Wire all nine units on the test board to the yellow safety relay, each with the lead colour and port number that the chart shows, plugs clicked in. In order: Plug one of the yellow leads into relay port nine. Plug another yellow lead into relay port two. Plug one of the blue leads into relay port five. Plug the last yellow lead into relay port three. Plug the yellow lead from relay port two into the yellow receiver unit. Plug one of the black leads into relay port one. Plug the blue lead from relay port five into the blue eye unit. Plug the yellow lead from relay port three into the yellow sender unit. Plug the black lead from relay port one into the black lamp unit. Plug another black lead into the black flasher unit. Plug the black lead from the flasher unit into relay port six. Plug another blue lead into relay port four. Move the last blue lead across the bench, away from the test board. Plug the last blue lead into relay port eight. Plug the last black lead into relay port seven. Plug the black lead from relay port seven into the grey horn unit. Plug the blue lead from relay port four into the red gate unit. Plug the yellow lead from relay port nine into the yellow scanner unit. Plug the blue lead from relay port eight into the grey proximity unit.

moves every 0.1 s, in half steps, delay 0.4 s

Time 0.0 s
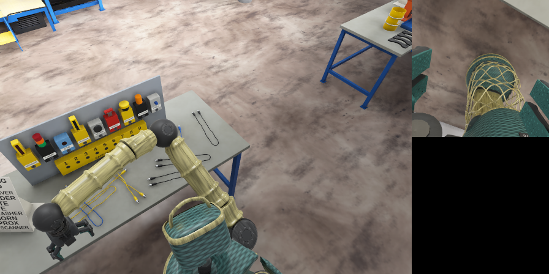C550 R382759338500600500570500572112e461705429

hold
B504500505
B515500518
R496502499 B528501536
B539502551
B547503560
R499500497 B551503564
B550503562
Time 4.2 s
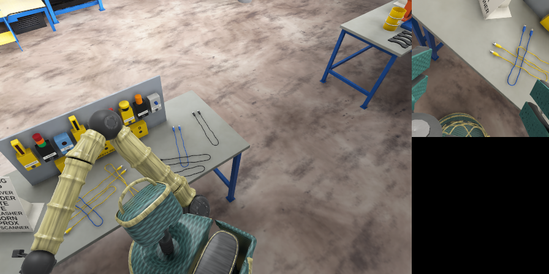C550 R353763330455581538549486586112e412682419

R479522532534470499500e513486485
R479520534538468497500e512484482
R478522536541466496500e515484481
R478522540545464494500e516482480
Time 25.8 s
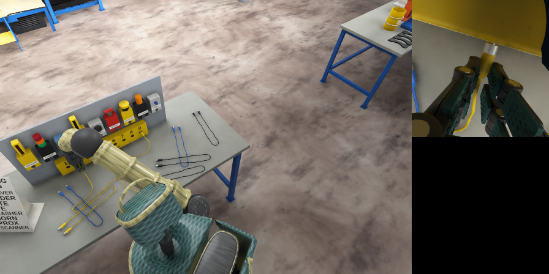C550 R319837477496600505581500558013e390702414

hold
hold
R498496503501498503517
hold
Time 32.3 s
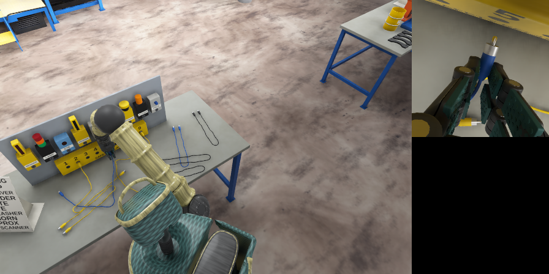C550 R359838499498600502581500559013e410691434

R492500504502500501500
R485500512
R483500515503500502500
R487500515505500503500
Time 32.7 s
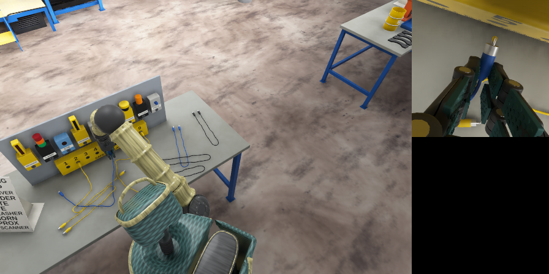C550 R358838500498600502581500559013e410692435

R489496517507500504500
R489496517507500504500
R490494515
hold
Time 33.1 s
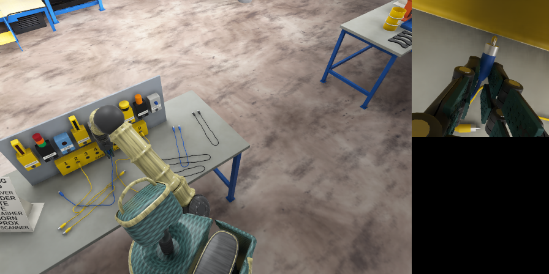C550 R356838502497600503581500559013e409693435

R497494505
R496496502
R497496501
hold
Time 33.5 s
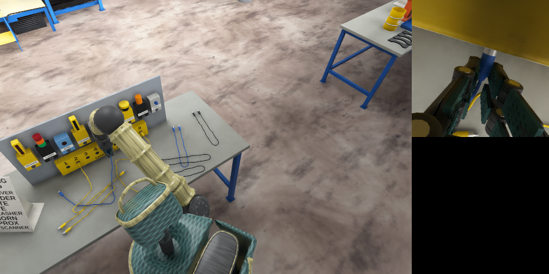C550 R355838504496600506581500559013e409694436

hold
R499496502502500501517
hold
hold
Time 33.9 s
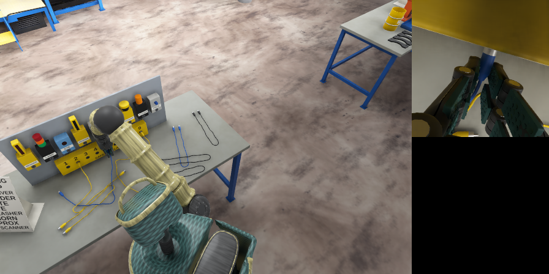C550 R355838504496600506581500559013e408693435

hold
hold
hold
hold
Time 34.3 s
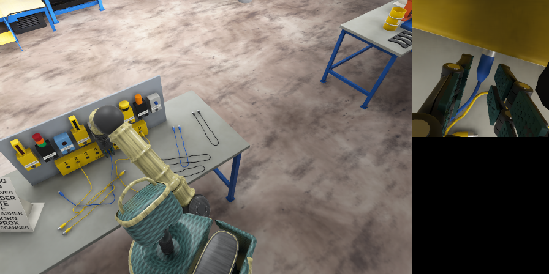C550 R355838504495600507581500559030e409693435

R508490488
R516480472500498500500
R519472447500490500500e520462463
R514470425500480500500e523458455
R499482408498472499500
R485494403498466499500
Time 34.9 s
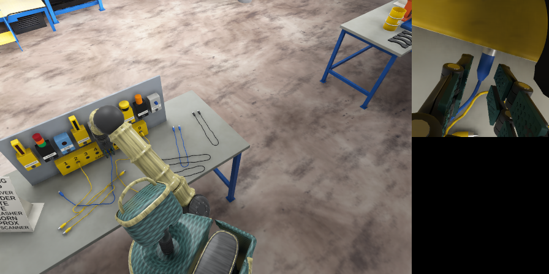C550 R355837504495600507581500559030e409692434

R479502406498460499500
R479502406497458498500
R481498410498456496500
R480498414499454497500
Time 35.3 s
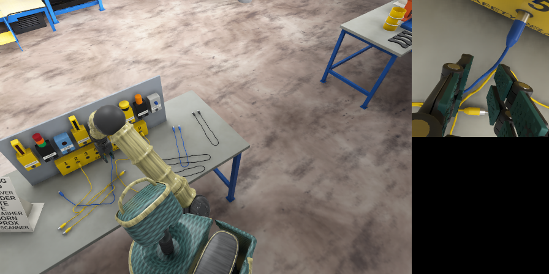C550 R357832489494600506572500569030e414684426

R478500415498454499500
R477500417497454498500
R477498419497452498500
R477498419499452497500
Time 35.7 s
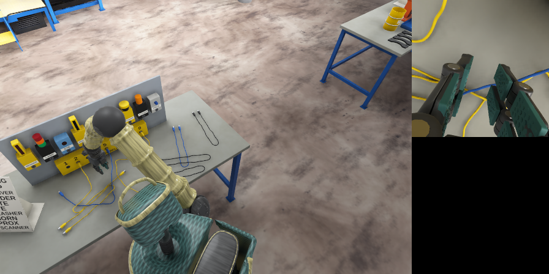C550 R353832469494600504548500588030e415681420

R476500421499452497500
R474500420498452499500
R472500421498452499500
R470500419499452497500
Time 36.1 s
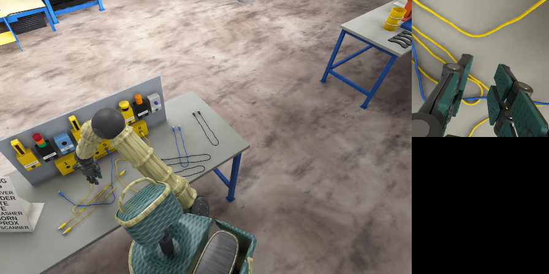C550 R348832451495600501515500599030e416679417

R468500416499454497500
R469500414501454498500
R469500414500456500500e480506469
R467500410498458499500e478510468
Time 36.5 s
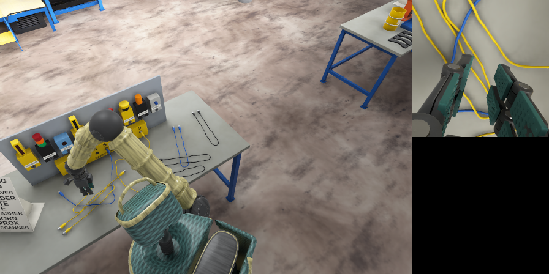C550 R343832436497600500483500599030e415679414

R464502406499462497500e478512468
R466506407501466498500
R472518423500472500500
R480530443500478500500
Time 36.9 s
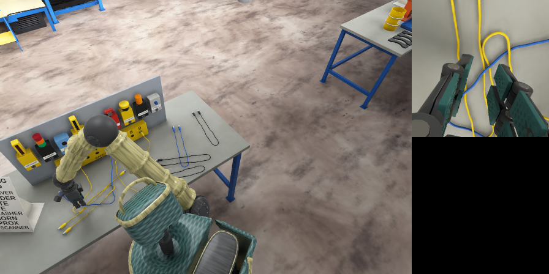C550 R336832416499600500447500585030e411680408

R490536472500488500500
R497532491
R500516500499500502500
hold
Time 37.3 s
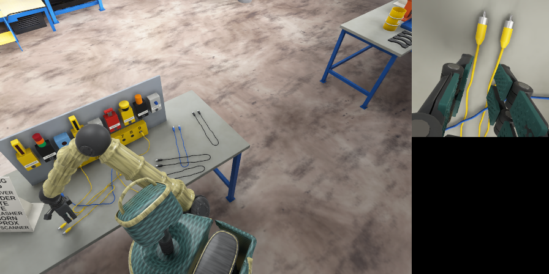C550 R329834397500600500427500568030e405683400

R500500500
hold
hold
hold
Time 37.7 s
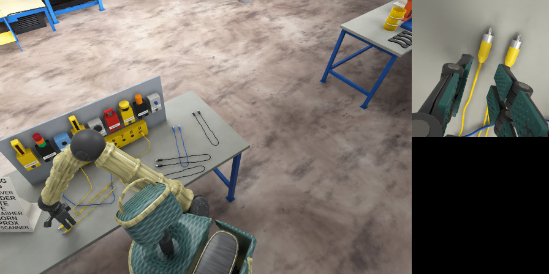C550 R327840393500600500423500564030e400687399

R498514499500498500500
R498530496
R496544495500498500500
R496546495
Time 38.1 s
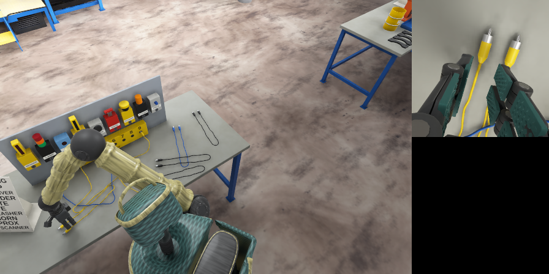C550 R327840393500600500423500564030e400687399

R499540497500498500500
R500526500
R500512500
hold
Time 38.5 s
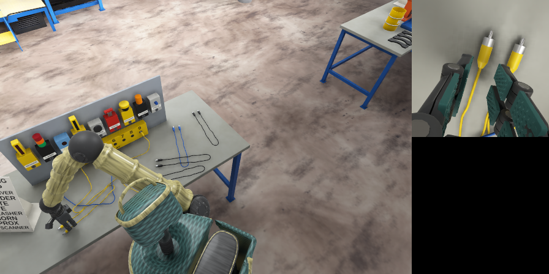C550 R327846393500600500422500563030e397691399

hold
R500504500500500500490
R500504500500500500490
R500502500500500500473
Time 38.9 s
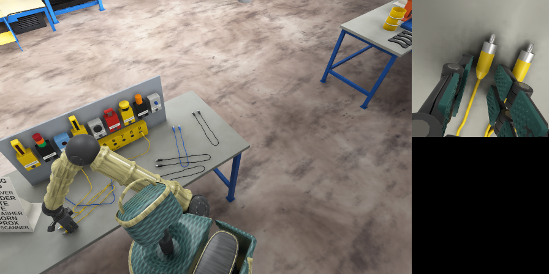C550 R326852392500600500422500562030e393694399

hold
hold
hold
R500492500
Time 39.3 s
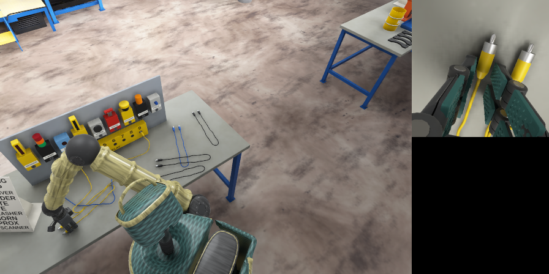C550 R326852392500600500422500562020e393695399

R500474500
R501444498500506500500
R503416495500516500500
R506400502500526500500
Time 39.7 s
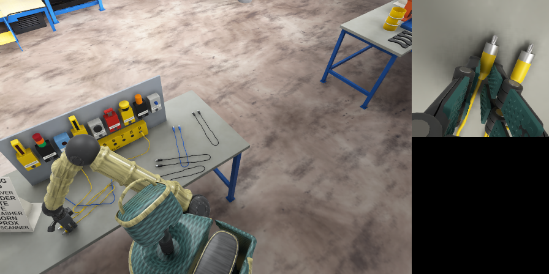C550 R326852392500600500422500562013e393695399

R512402515498532499500
R518420538497538501500
R523448566498542499500
R527472581500544500500
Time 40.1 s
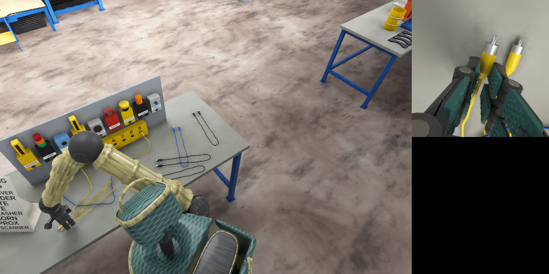C550 R327841392500600500426500567013e400688398

R527486586500544500500
R527492586500544500500
R526498583500546500500
R525500582503548499500e503496499
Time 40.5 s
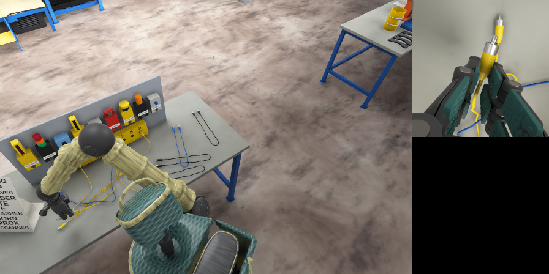C550 R329825398499600499443500582013e412678398

R524500579503548499500e499498497
R521500577502546501500e501500503
R521500579502548501500e498504506
R520500581500548500500e496504509
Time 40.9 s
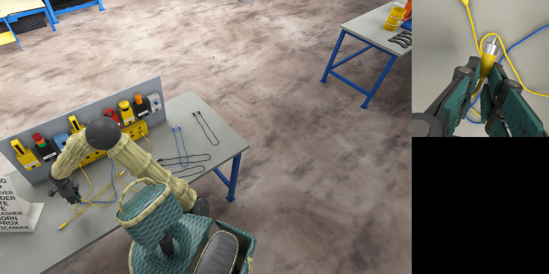C550 R336822418498600499477501597013e416675403

R518500580500546500500
R517504582502546501500
R515506585503546499500
R510512586503544499500
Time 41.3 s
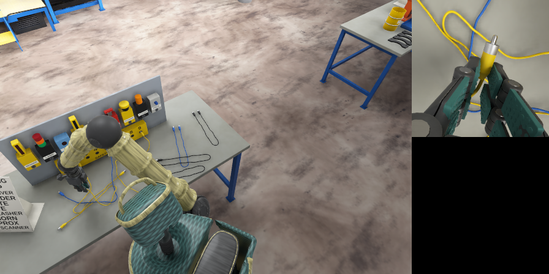C550 R340822433498600500509500600013e416675404

R505520585502544501500
R494538580502542501500
R475558573502538501500
R460562563503532499500
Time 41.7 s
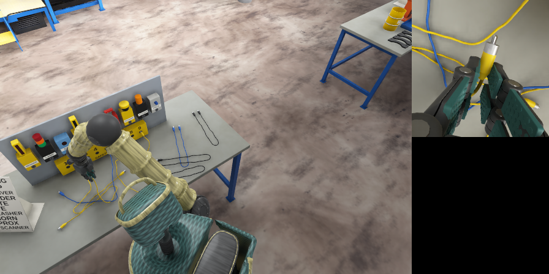C550 R345823451498600500543501590013e414677408

R453548555502526501500
R459526547502518501500
R471510536502508501500
R481502521502502501500
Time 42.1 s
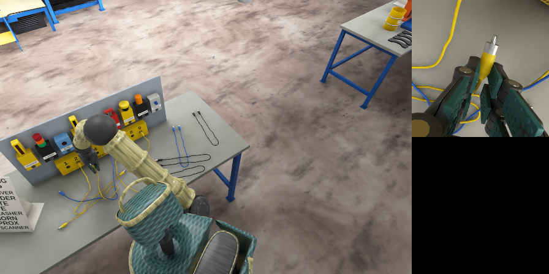C550 R343831471498600501572501570013e406686415

hold
hold
hold
R500498500
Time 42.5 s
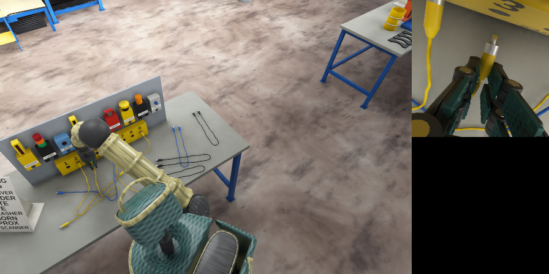C550 R335838482499600502581500559012e398696420

R497498501
R492498504500502500500
R487498508500504500500
R485500512502504501500
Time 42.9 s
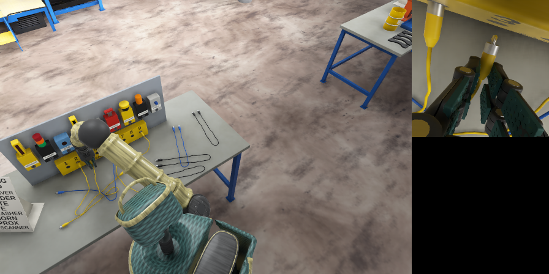C550 R334838482498600503581500559012e397697420

R487500513505502503500
R488498514507500504500
R489496517507500504500
R490496515
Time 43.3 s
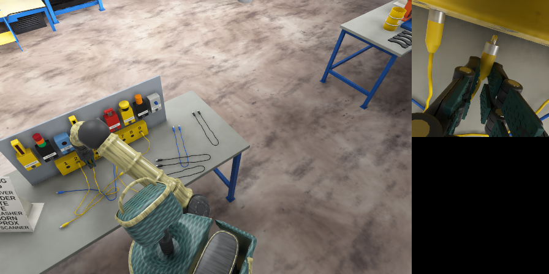C550 R333838483498600503582500558012e396698421

hold
R497496505
R499496502
hold
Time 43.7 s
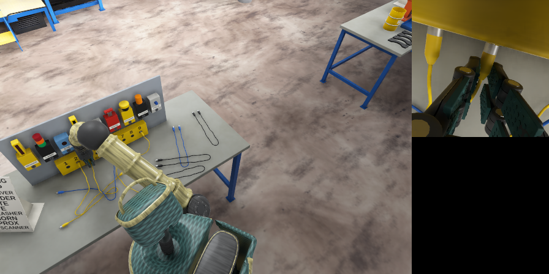C550 R331838486497600505582500557012e395699421

hold
R499496502501500503517
hold
R500496500502500501500
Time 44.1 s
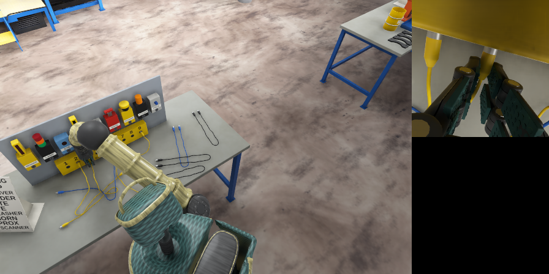C550 R330838486496600506582500557012e395699420

hold
hold
R500500500
hold
